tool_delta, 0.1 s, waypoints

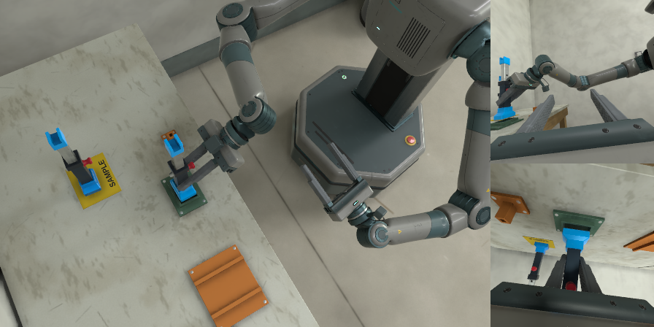R -107 1052 402, -73 52 -44, 52 0 -86, 30. L 256 1070 478, -61 -35 71, 76 -1 65, 90. Base. Camera 1914, 5 92 39, 100 -6 0

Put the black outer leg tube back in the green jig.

R504501503500500500470 L500500501500499501500 B500500500
